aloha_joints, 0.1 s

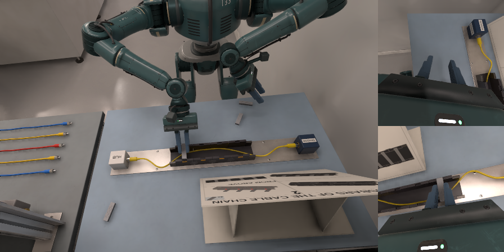R joints 105 33 -118 101 -123 57 84, 591 -137 64, 64 0 -77, 0 -100 0, 15. L joints 115 18 -118 113 -89 101 159, 410 163 102, 21 60 -77, 95 -33 1, 40. Torso joints 342. Base. Camera 925 -85 673, -58 -4 -82, 5 100 -8
[2.014, 0.312, -2.051, 1.978, -1.550, 1.760, 2.776, 0.36, 1.835, 0.567, -2.057, 1.760, -2.155, 0.990, 1.465, 0.13, 0.342, 0.000, 0.000, 0.000]

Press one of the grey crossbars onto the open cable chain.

[2.106, 0.267, -2.056, 1.962, -1.451, 1.743, 2.758, 0.36, 1.827, 0.565, -2.060, 1.757, -2.166, 0.985, 1.471, 0.00, 0.343, 0.000, 0.000, 0.000]
